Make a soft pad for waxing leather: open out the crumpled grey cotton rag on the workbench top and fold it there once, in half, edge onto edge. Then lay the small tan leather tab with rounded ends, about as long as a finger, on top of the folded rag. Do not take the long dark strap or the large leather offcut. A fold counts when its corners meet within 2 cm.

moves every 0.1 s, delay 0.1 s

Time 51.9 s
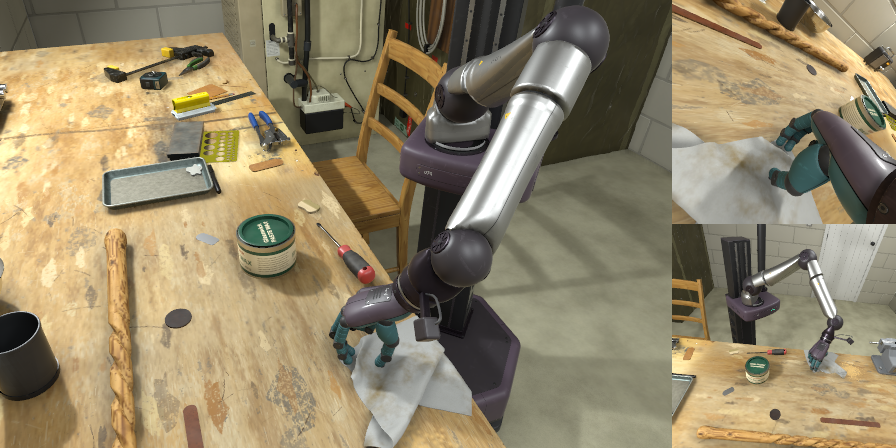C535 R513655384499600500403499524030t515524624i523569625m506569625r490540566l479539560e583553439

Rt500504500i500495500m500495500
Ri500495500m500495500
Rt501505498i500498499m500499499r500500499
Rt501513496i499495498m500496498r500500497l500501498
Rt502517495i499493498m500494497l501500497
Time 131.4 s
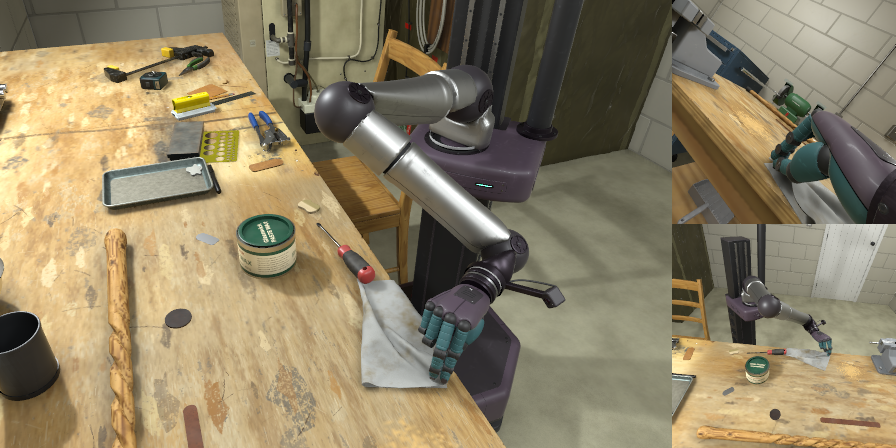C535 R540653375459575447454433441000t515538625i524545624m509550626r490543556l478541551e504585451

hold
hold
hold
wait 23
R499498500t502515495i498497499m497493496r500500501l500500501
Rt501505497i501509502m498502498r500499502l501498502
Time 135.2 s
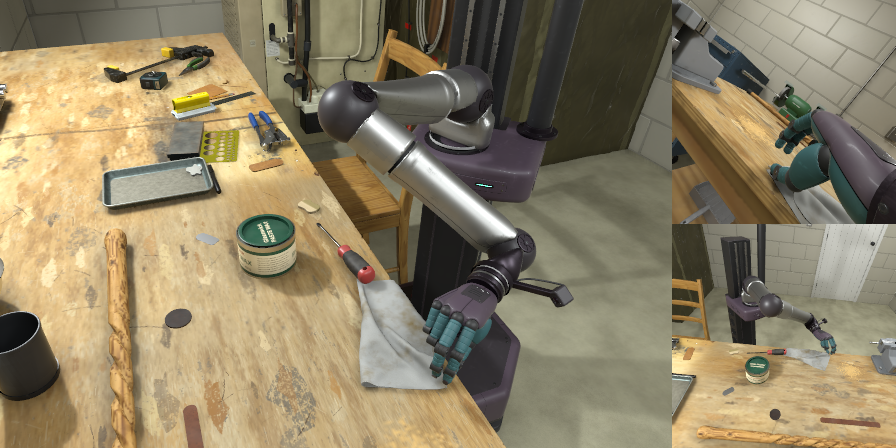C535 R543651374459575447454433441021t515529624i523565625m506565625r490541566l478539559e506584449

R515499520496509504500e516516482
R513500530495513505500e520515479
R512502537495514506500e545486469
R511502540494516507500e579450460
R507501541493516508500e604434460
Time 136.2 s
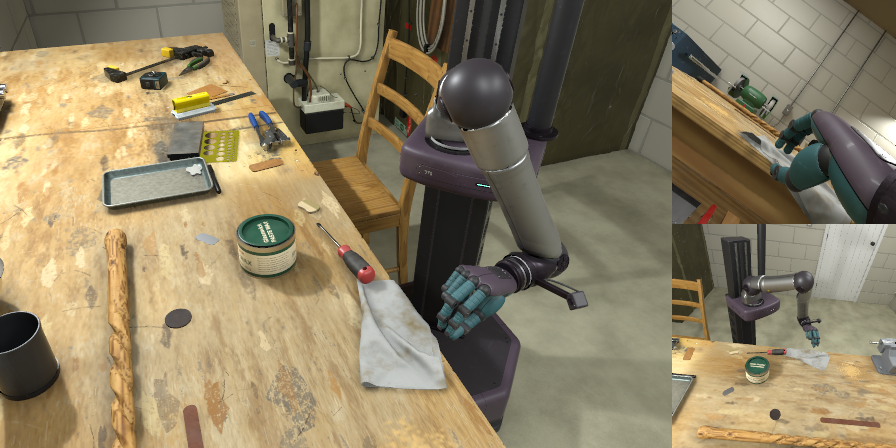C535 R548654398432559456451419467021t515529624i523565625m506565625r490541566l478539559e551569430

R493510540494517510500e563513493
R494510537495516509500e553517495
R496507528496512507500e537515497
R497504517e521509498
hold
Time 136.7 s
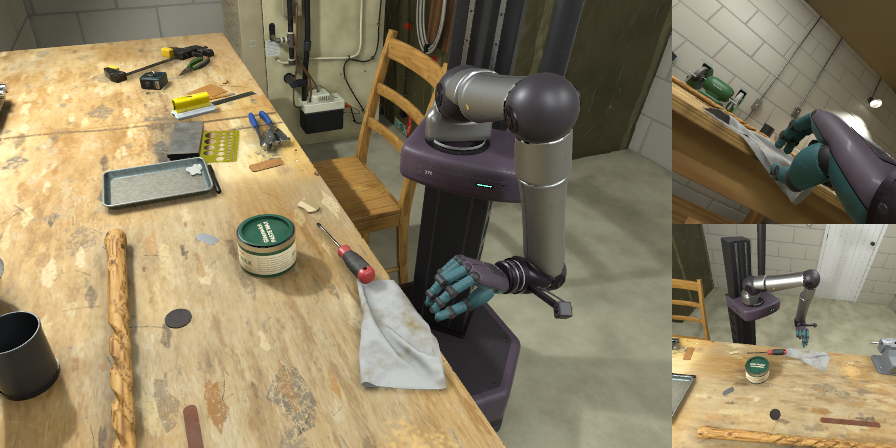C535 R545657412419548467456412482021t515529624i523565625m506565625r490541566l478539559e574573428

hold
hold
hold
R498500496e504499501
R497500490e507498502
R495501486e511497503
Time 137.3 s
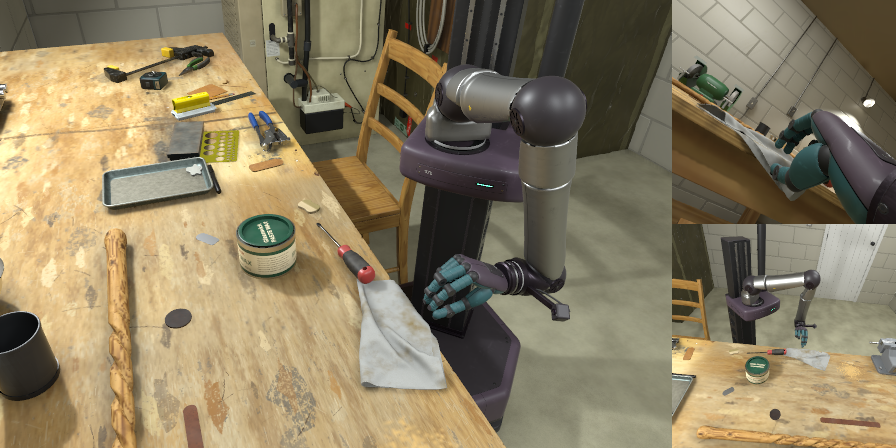C535 R545657413417547468456412484021t515529624i523565625m506565625r490541566l478539559e577574428

R494501485e511496503
R493501487501500500500e511497503
R492500490e511496503
R492499493e511497503
R492499496e511497503
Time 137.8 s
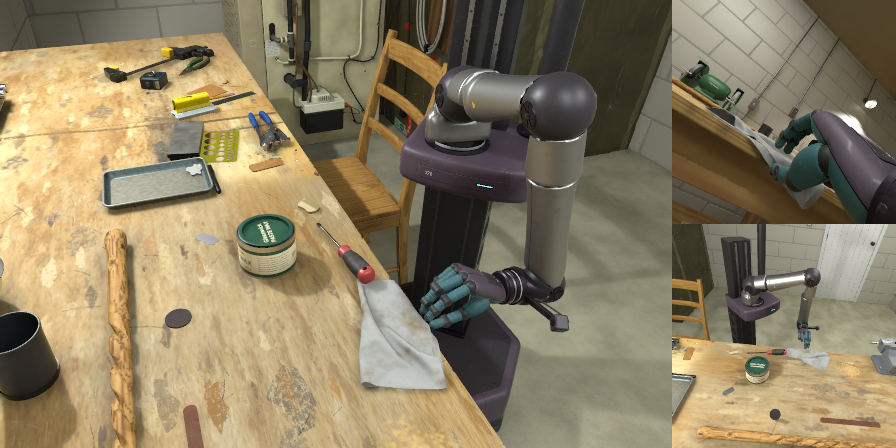C535 R542658407417547469456412483021t515529624i523565625m506565625r490541566l478539559e580573429

R491499497e509498502
R491499498e508498502
Re505500501
hold
hold
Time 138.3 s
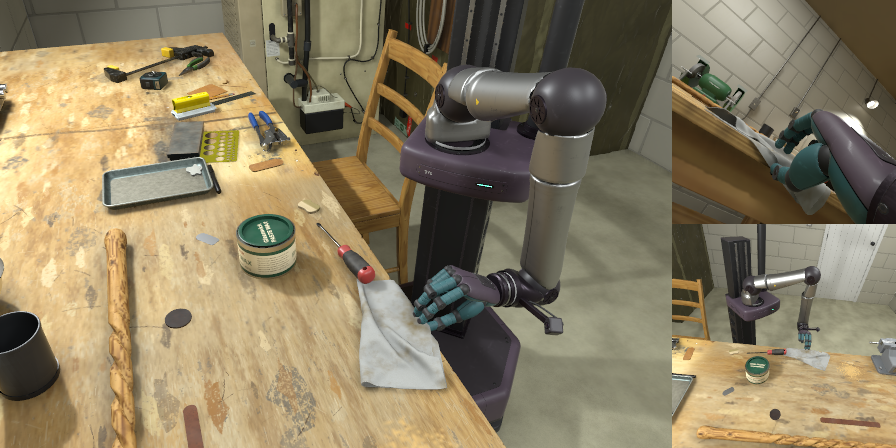C535 R540658406417547469456412483021t515529624i523565625m506565625r490541566l478539559e584572430

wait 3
R498499505e506498502
R497498509e509498503
R496497513e512497504
R496496515499499500500e512496504
R497495514e514495505
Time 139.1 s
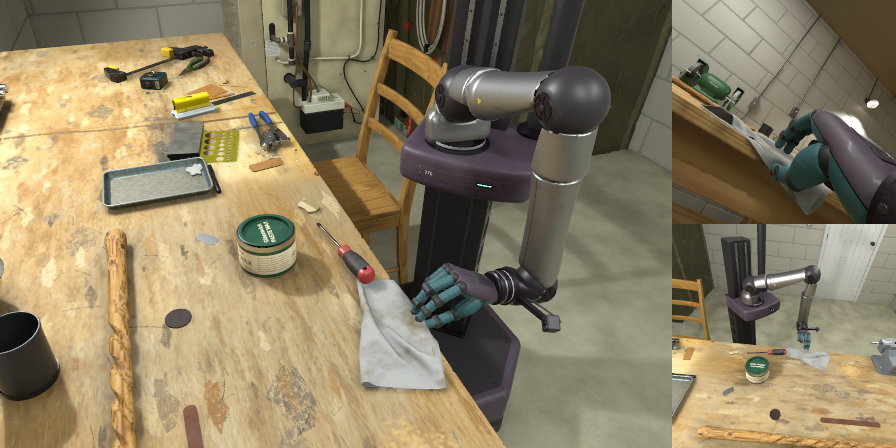C535 R539658407417547469456412483021t515529624i523565625m506565625r490541566l478539559e586571431

R498494513e515494506
R500492511e515492507
R501492510e514492507
R501494508e510494505
R500496505e506496503
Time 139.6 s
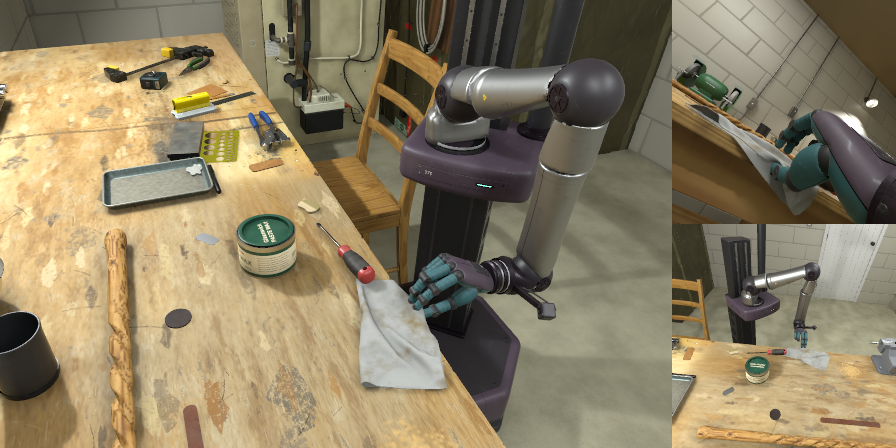C535 R538656412418547468456412483021t515529624i523565625m506565625r490541566l478539559e591569433

Re502498501
hold
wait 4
R498498503
R497497505500501500500
R495496507
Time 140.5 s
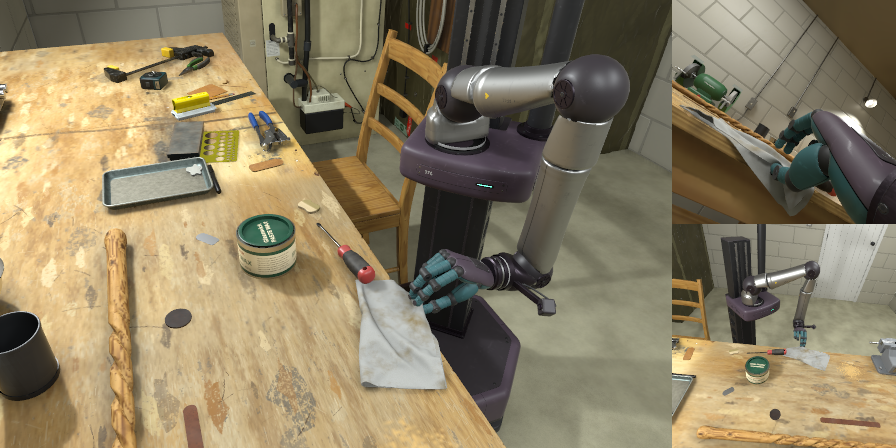C535 R538655413418547468456412483021t515529624i523565625m506565625r490541566l478539559e592568434

R495495507
hold
R497497504
hold
hold
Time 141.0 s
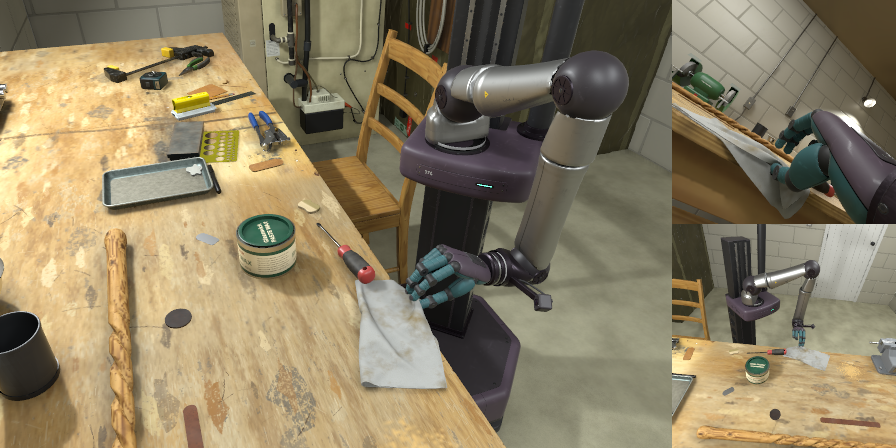C535 R537653415417547469456412484021t515529624i523565625m506565625r490541566l478539559e592567434

hold
hold
R500501501t500506500i500495500m500496500
R501502501
R501503501i500495500m500496500
R502503502t500505500i500495500m500496500
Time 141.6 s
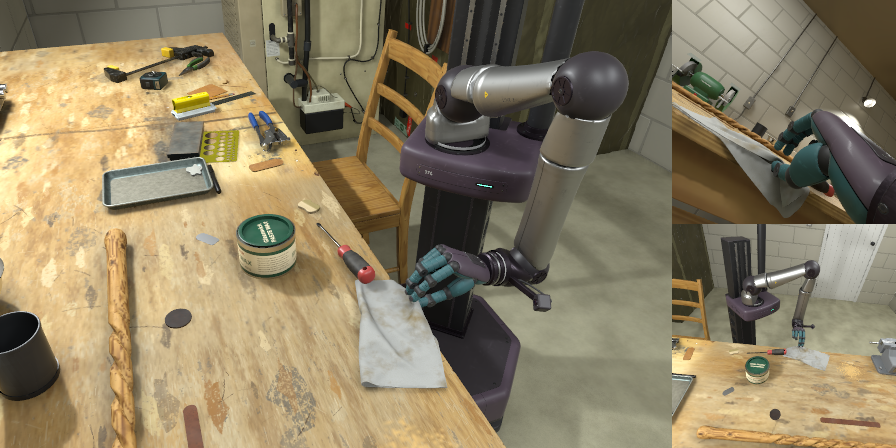C535 R537654415417547469456412483013t515534625i523561625m506562625r490541566l478539559e592567434

R502503502t500504500i500495500m500496500
R502503502500500499500t500504500i500495500m500496500
R502503502t500505500i500494500m500496500
R501503502t499505500i500495500m500496500
R501502501500500500500t499505500i500494499m500496500
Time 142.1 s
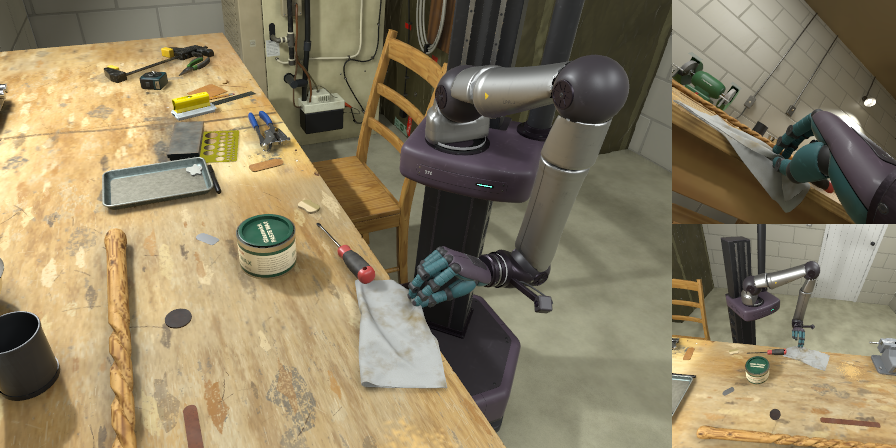C535 R538655415418547469456412483001t516539625i524554626m506556625r490541566l478539559e592568434

R500501501t500506500i500494499m500496500
Rt500506499i500494498m500495500
Rt500507499m500495500
Rt500503498m500494499
Rt501505498i498499499m500498498
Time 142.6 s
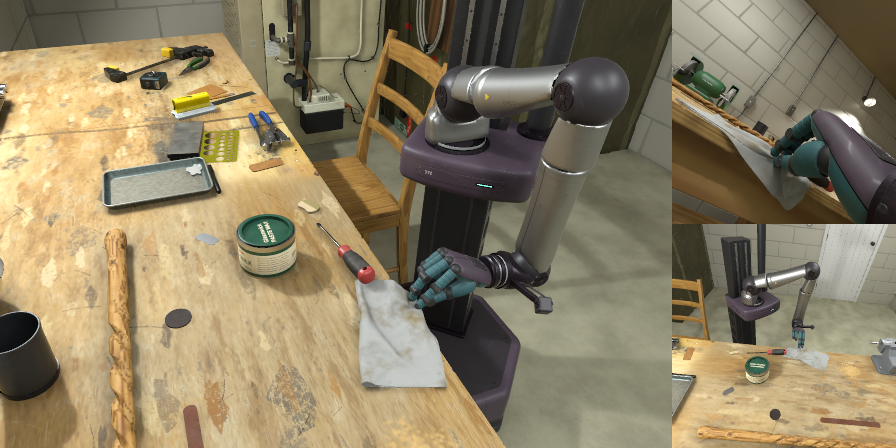C535 R538656415418547469456412483000t514540626i525550625m506553627r490541566l478539559e592569433

Rt501513496i497495498m500494497r500500499
Rt502519494i497493498m499492496r500500497l501501498
Rt502521493i497491497m499490496
Rr500500497l501501497
Rr500500497
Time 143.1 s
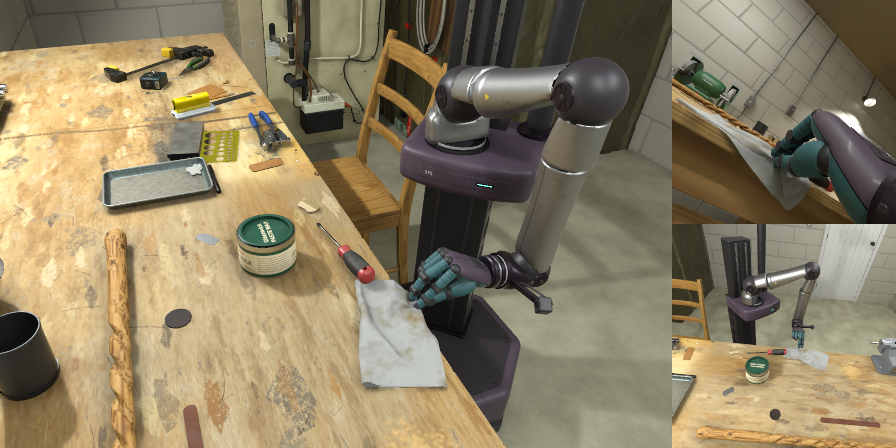C535 R538656415418547469456412483000t514540626i524550626m506552626r490541563l479540557e592569433

Rl500500498
Rr500500497l500500498
Rl500500498
Rr500501497l500501498
R503500501l500501498e507500502
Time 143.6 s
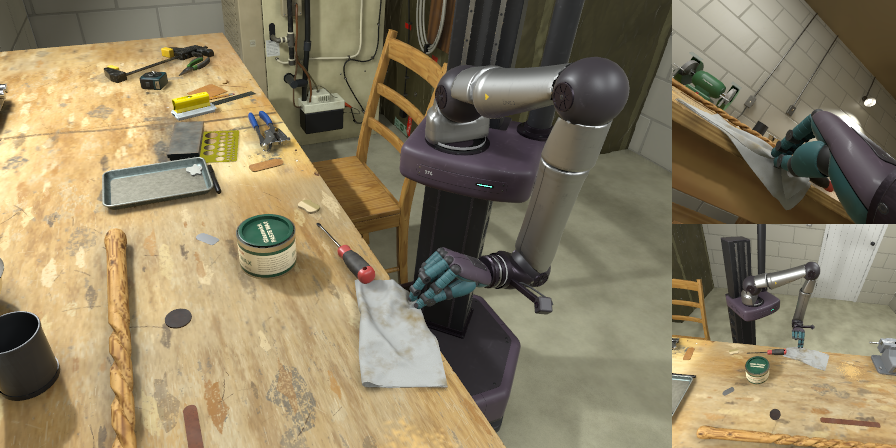C535 R538656415418547469456412483000t514540626i524550626m506552626r490541559l479540554e592569433

R506500501r500501498l500501498e513501504
R509501502r500501498l500501498e518501506
R510501502e518501506
R508501502e515501505
Rr499501499
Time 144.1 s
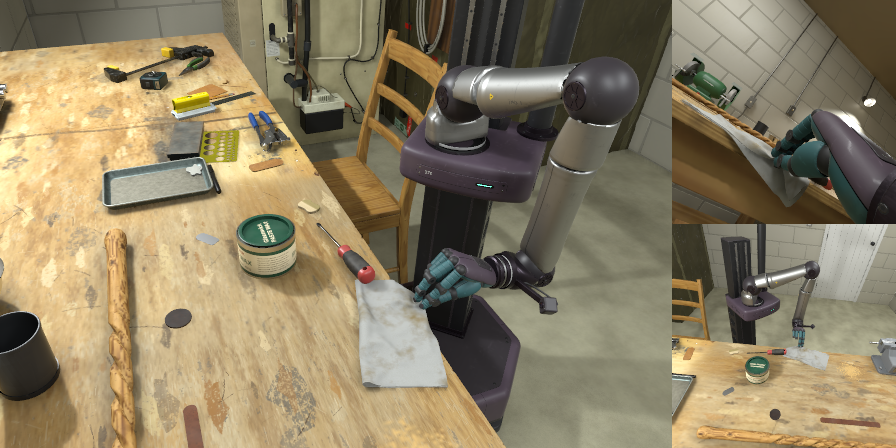C535 R541656415418547469456412483000t514540626i524550626m506552626r490542556l478542551e597569435

R502500501
hold
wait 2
Rt502516495i499495498m500495497
Rt501491502i503517504m502516503r500500503l500500501
Rt501460500i504542502m501540502r500498508l501498505
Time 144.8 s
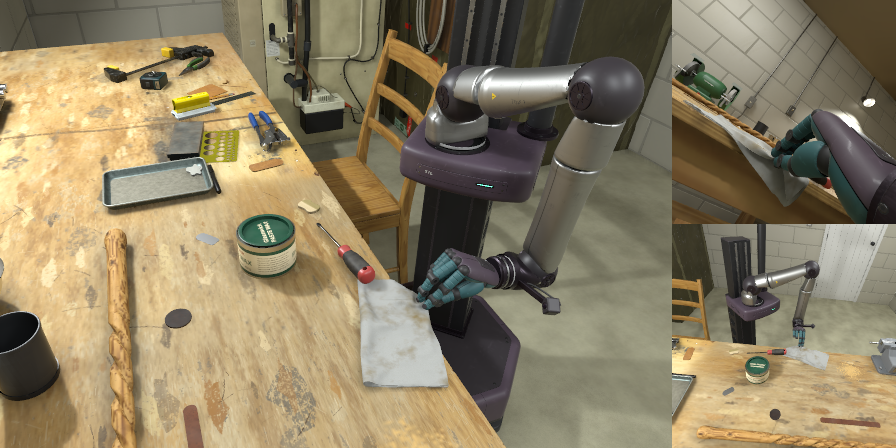C535 R541656415418547469456412483000t514541626i524550626m506552627r490543556l478542551e599569436

Rt501449498i500553499m500552499r500498506l501498508
Ri498536497
Rt500477495i496520495m499520496r500500502l500499504
Rr500500502
Rt500496499
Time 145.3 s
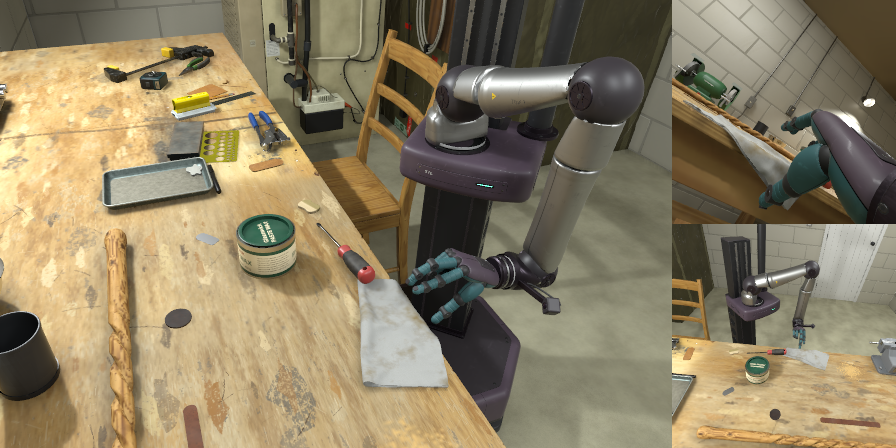C535 R541656415418547469456412483096t515490624i524600626m506605626r490541563l478539559e599569436

Rr500500502
hold
hold
hold
hold
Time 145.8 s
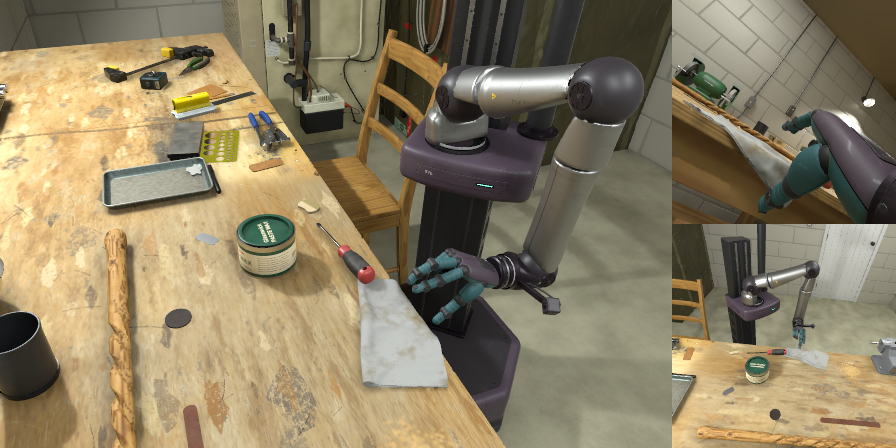C535 R541656415418547469456412483096t515488623i523601626m506606625r490541566l478539560e599569436

hold
hold
hold
hold
hold
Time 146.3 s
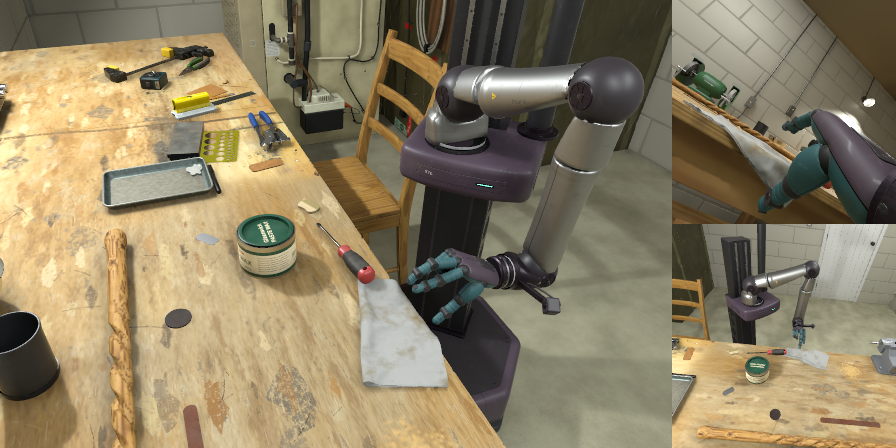C535 R541656415418547469456412483096t515488623i523601626m506606625r490541566l478539560e599569436

R503499502
R509500505
R515496507501499499500
R516487508502497496500
R513474506503495492500
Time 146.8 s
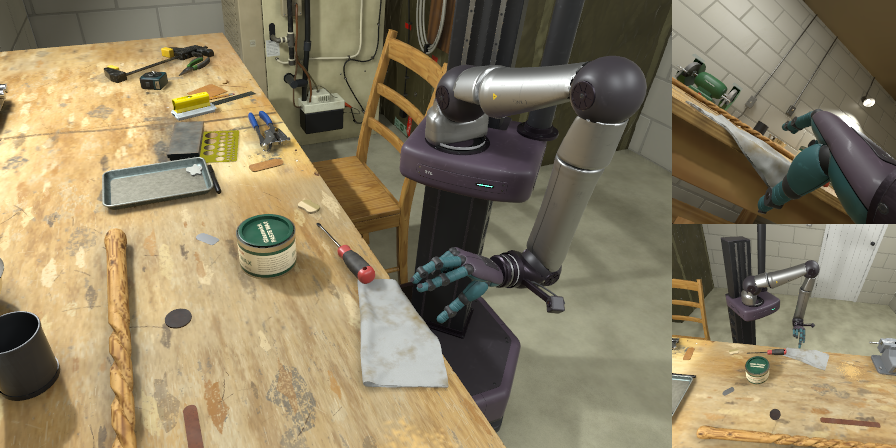C535 R544656416418548469456412483096t515488623i523601626m506606625r490541566l478539560e600569436

R508460504505493488500
R502455502506491485500
R495458500508489486500
R491467499509487487500
R488476497511484488500
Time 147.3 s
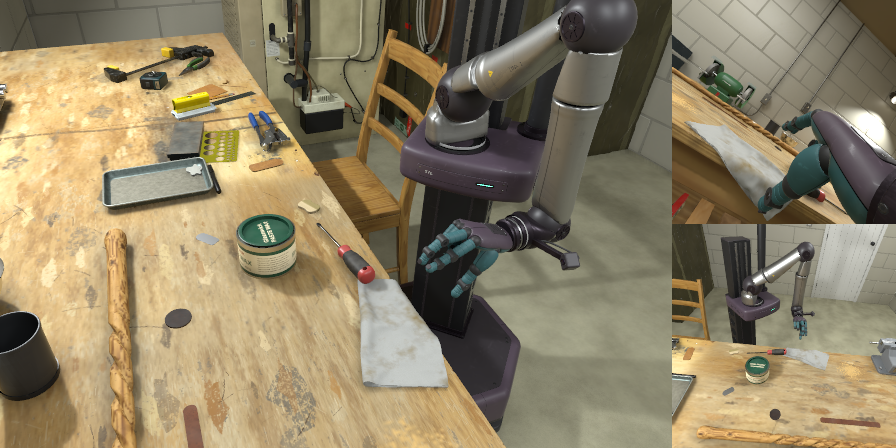C535 R547643417430562465445422471096t515488623i523601626m506606625r490541566l478539560e594548446

R487483496512482489500
R485487496513481489500
R484489495513480489500
R482491494513480489500
R482492493513479489500
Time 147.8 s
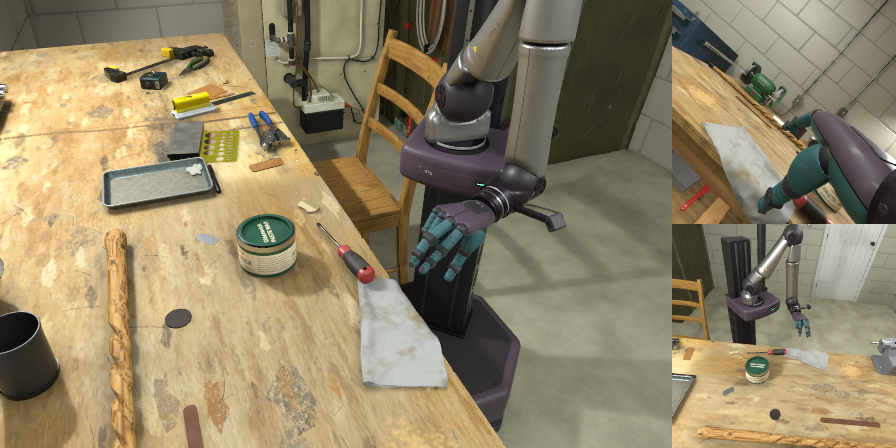C535 R542637414449577462444437446096t515488623i523601626m506606625r490541566l478539560e580529461

R480493493513479489500
R480493492513479489500
R480493492513480489500
R480494492514480489500
R480494492514480489500
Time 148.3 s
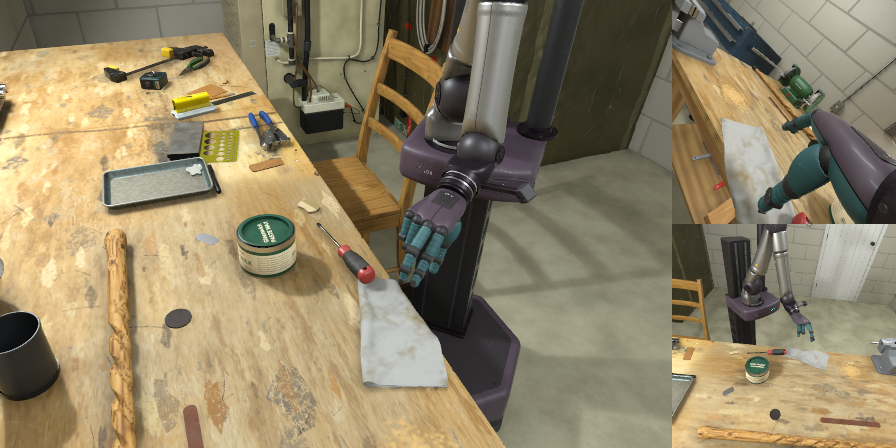C535 R536636410471590466455456423096t515488623i523601626m506606625r490541566l478539560e567519477

R480496493514480490500
R480498494513480490500
R480500494513481491500
R479504494513482492500
R478508493513483494500
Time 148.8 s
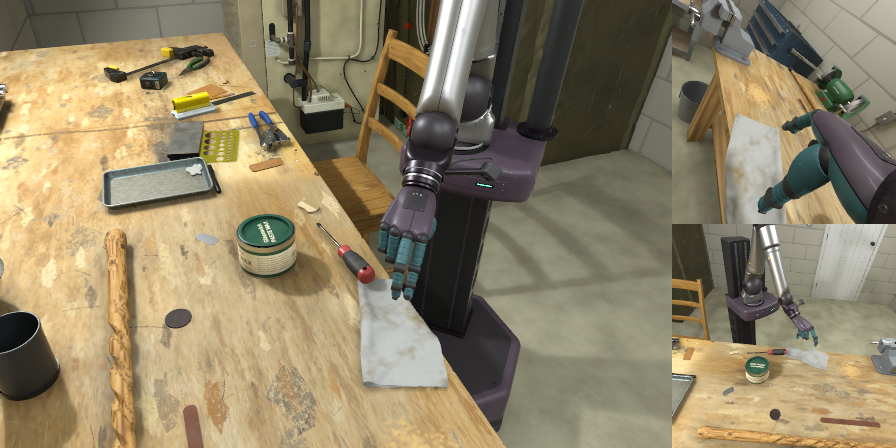C535 R530635407491597478473476407096t515488623i523601626m506606625r490541566l478539560e557516487

R477514493512485496500
R476519492511486497500
R476524492510487498500
R475526491509487499500e394551525
R477521492507488499500e400558530
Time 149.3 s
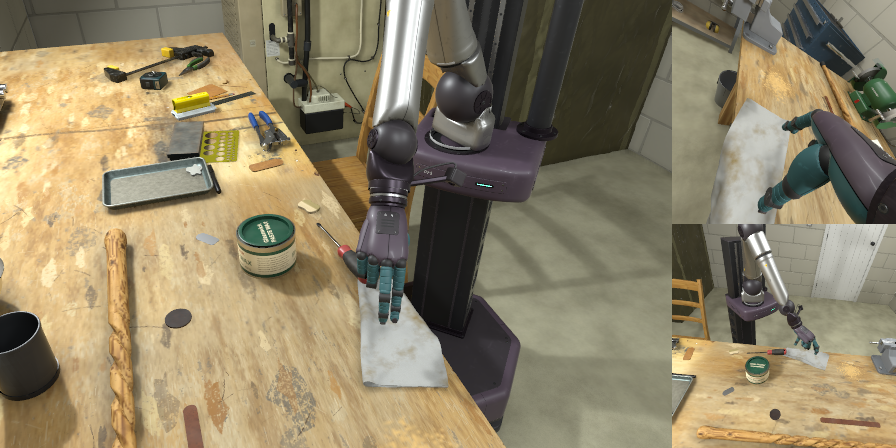C535 R523643405499600494491494401096t515488623i523601626m506606625r490541566l478539560e533522489

R483512494e428547526
R490503497501496500500
hold
hold
hold
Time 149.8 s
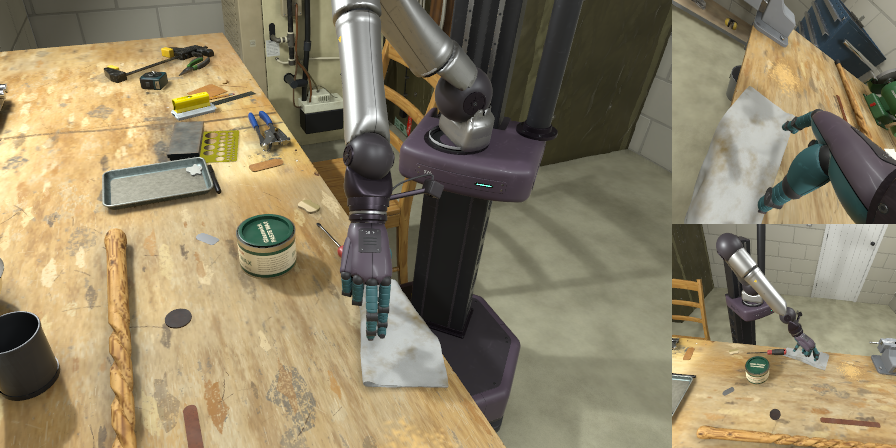C535 R517647403500600499500499400096t515488623i523601626m506606625r490541566l478539560e507537496

hold
R501508500
R502516500499500500500
R503520500
R503518500
R502514501
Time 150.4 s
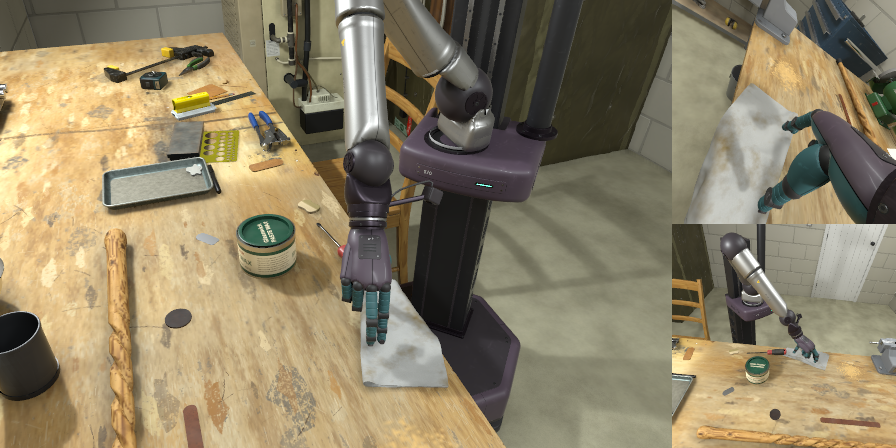C535 R518651402500600499500499400096t515488623i523601626m506606625r490541566l478539560e510535491

R501511501
R500507501
hold
hold
hold
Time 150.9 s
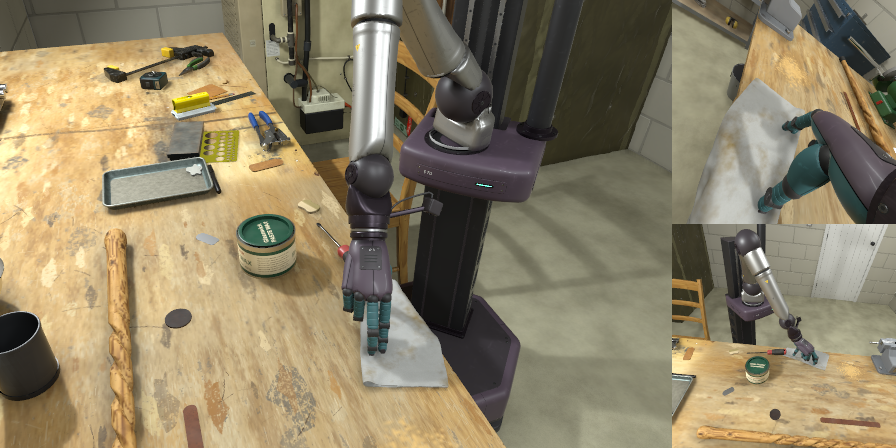C535 R518655402500600498500498400096t515488623i523601626m506606625r490541566l478539560e518533482

hold
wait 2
R500501501
R500503501
hold
R500504501i501505498
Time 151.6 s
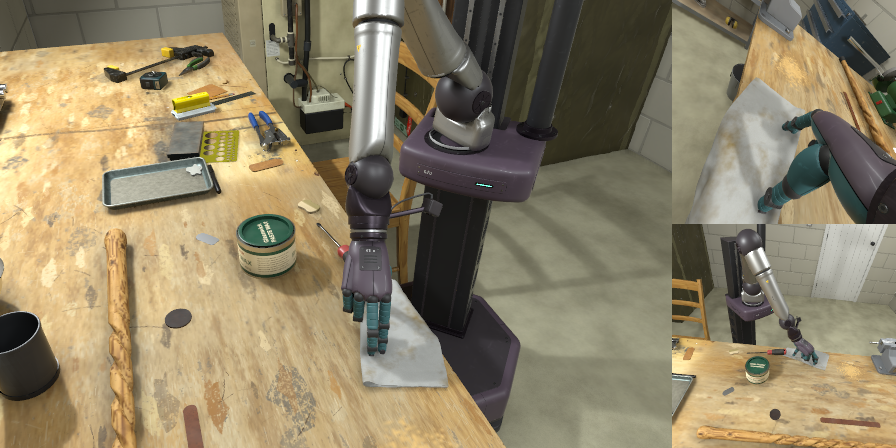C535 R518656402500600498500498400096t515488623i523601626m506606625r490541566l478539560e518532482

R500503501i501506498
R499502499i501507498
R496502496m500501500
R493501492i500502499
R490501489i500499500
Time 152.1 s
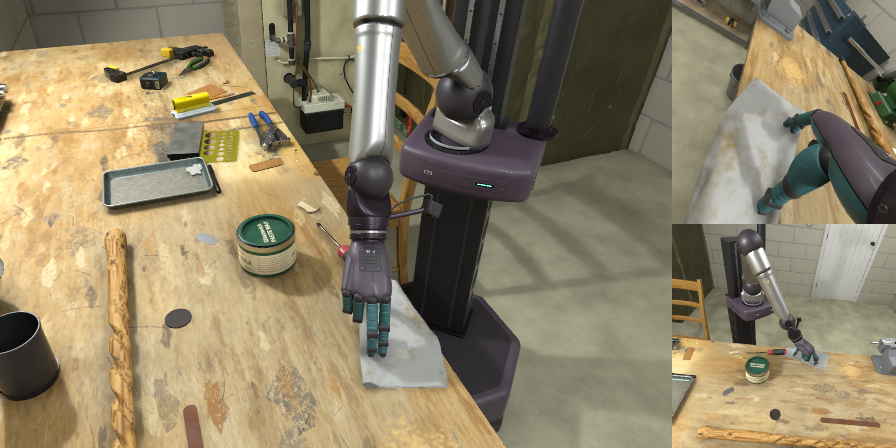C535 R518656402500600498500498400096t516486623i524607624m506606625r490541566l478539560e519533481

R489501489t499502501
R488501488
R490501491t499503501
R494501494m500500501
hold
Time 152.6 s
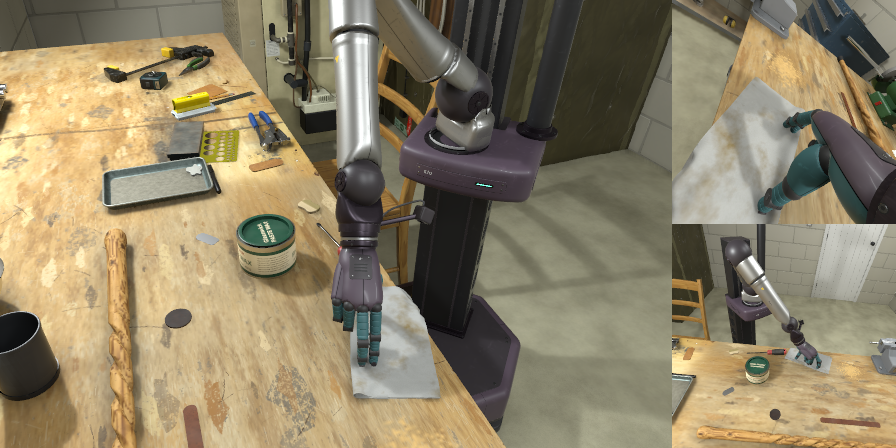C535 R514656397500600498500498400096t515487623i524606624m507607625r490541566l478539560e507540486

hold
R499502500
hold
hold
R496502500m499500500
R490501497
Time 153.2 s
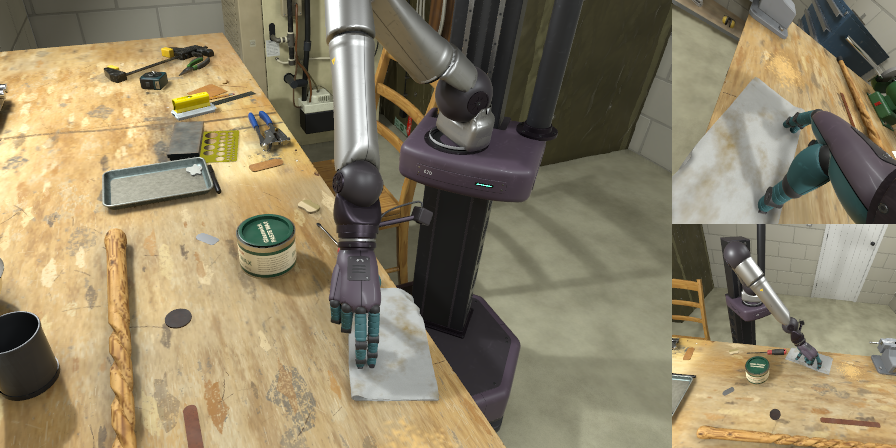C535 R513656396500600498500498400096t515488623i524606624m507607626r490541566l478539560e505542487

R483501494
R479501492m499499500
R476501492
R476501492
R476501492
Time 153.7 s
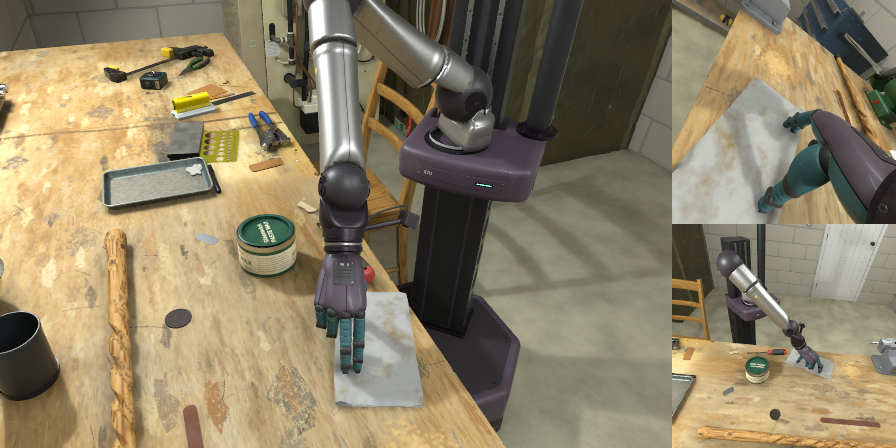C535 R507656394500600498500498400096t515488623i524606624m506607625r490541566l478539560e498549491

R476501491
R480501493
hold
R493501499
hold
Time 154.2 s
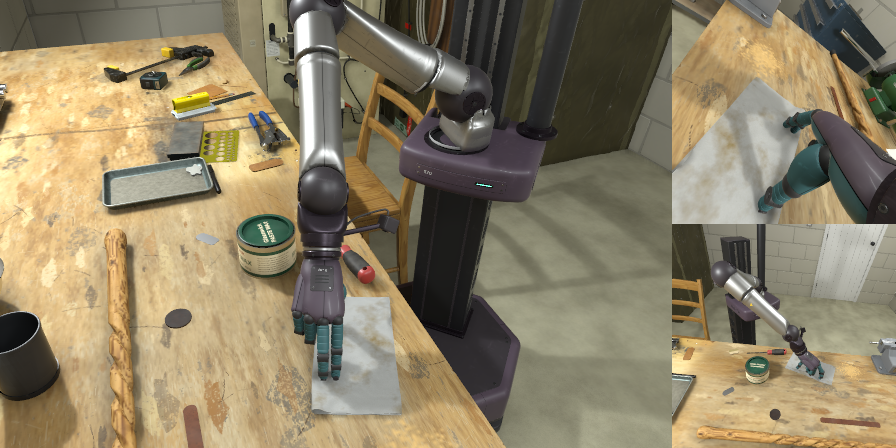C535 R500656390500600498500498400096t515488623i524606624m506607625r490541566l478539560e492557493

hold
Rt500501500
R500501501
R501494501
R500486501m500499501
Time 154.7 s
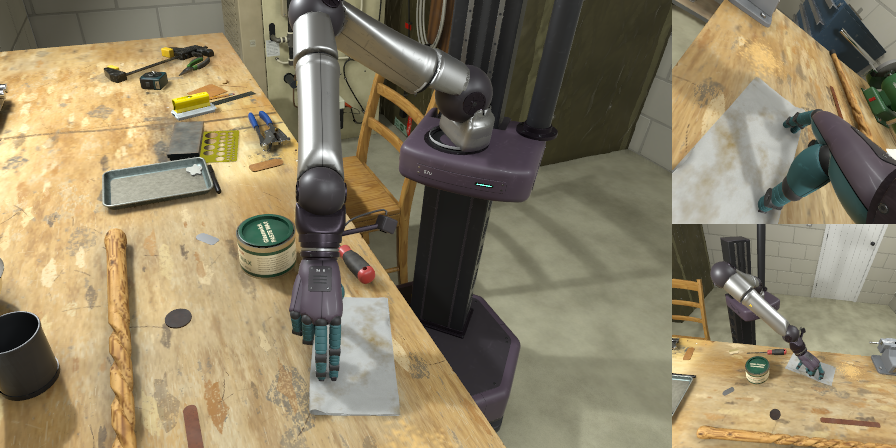C535 R499656390500600498500498400096t515488623i524606624m506607625r490541566l478539560e491558494

R500475502500501500500
R499467504500504500500t500499500m501500500
R500463506501507500500
R500464507502509500500
R500471507502508499500
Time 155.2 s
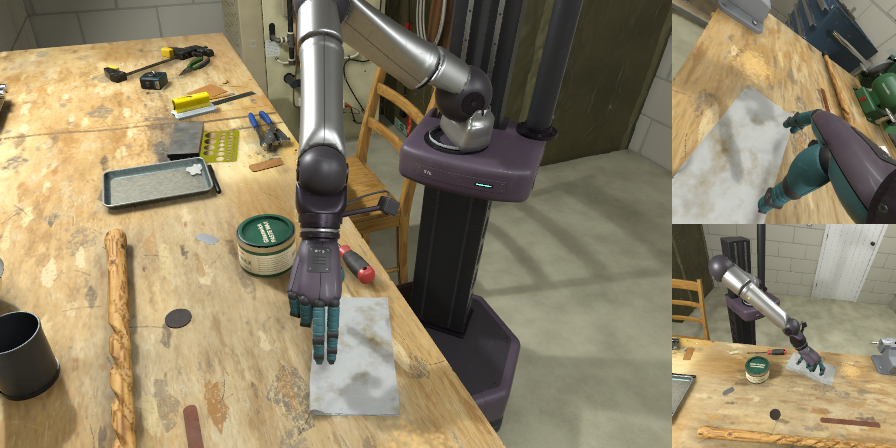C535 R499646391500600499496499400096t515488623i524606624m507606626r490541566l478539560e494553497

R500482505
hold
R500496502500501500500
hold
R501499501
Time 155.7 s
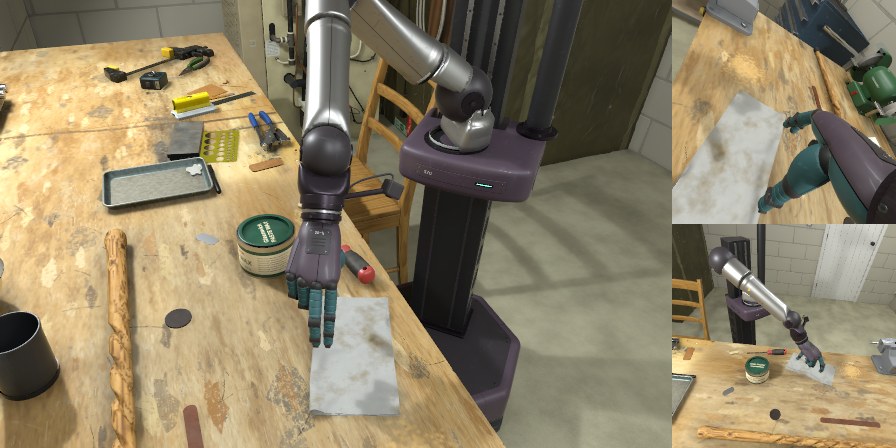C535 R499640393500600500490500401096t515488623i524606624m507606625r490541566l478539560e498547499

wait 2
Ri499500500m500499500
Ri497500500m499485500
Ri494500500m498459487
Ri493500500m499444464
Ri494499500m500454452
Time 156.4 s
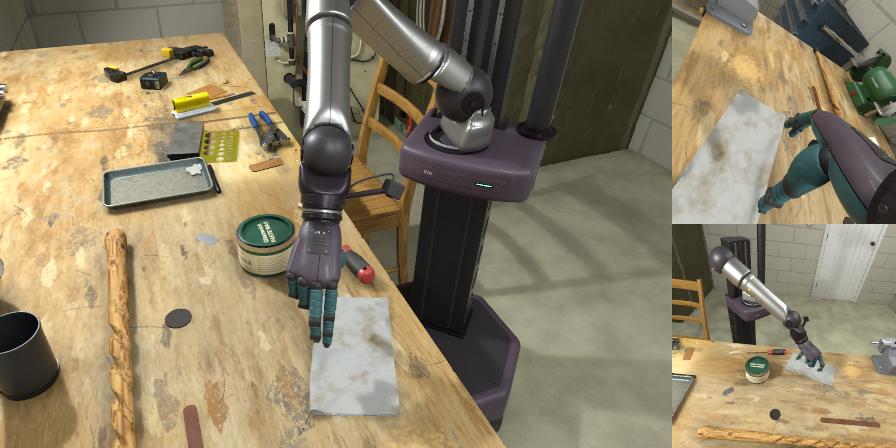C535 R499640393500600500490500401095t515488623i521606624m506589624r490541566l478539560e498546498

Rm502478462
hold
Rm500499494
hold
R498494507500504500500t500511501i500484500e504493505
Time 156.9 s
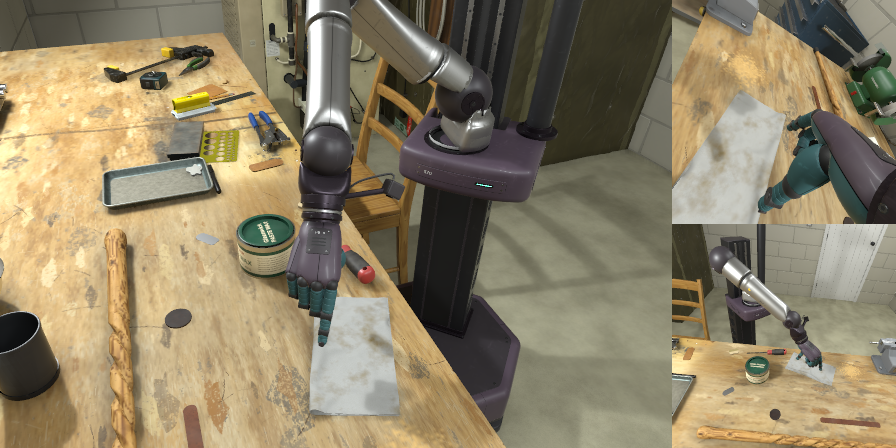C535 R499640393500600500490500401072t515488623i515605624m506544575r490541566l478539560e498546498

R495484519500511500500i500483499e518477512
R492473531500518500500t500513501i500485496e533461520
R490466540500523500500t500510497i501487483e546452523
R489464544500526500500t500511491e553451524
R488465546500527500500t501513483i500497492e556455524
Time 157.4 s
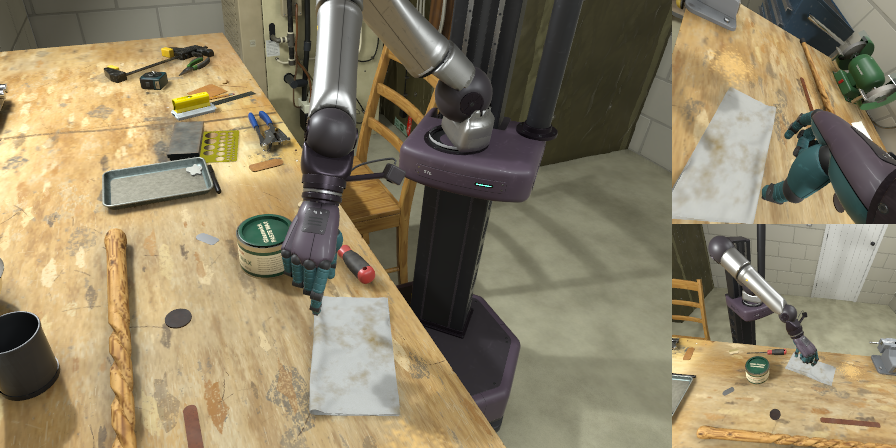C535 R496634400500600500475500403047t515502624i515584619m506544574r490541566l478539560e505537503

R487469548500527500500t501510489i499501501
R485474549500527500500t499503501i500496498m500500499r500500499l501500499
R483480552501527500500t499500499i500498497m501500500r500500501l501500500
R481487553501527500500t499500498i500499500r500499500
R479492555501527500500t500506493i500497500m500500498r500500499l500501499
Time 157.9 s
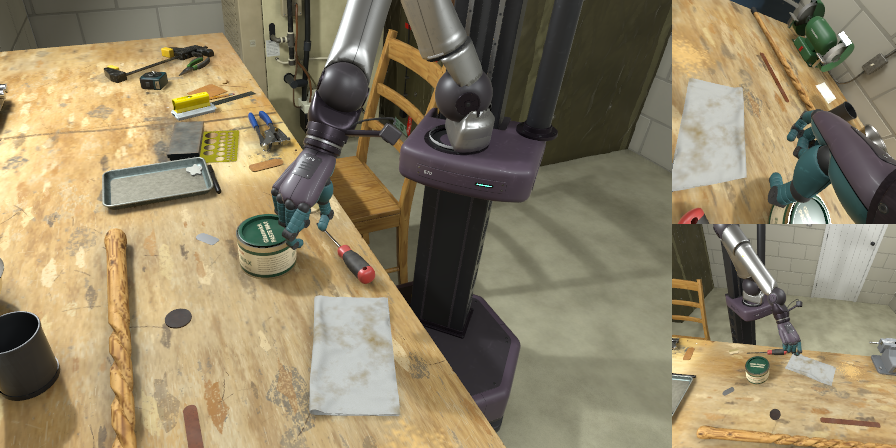C535 R491623417500600499443500418031t516514614i516577608m506544574r490541565l479539559e527522512

R478496556500527500500t500500498i500500499m499500500r500500501l500501500
R478498557500528500500t500500503i501497497m500500499r500500499l500500499
R478499558500528500500t500497499i500503499m500500501r500500501l500500501
R478499558500528500500t500499497
R478499558501527500500m500500501l500500501e525494500
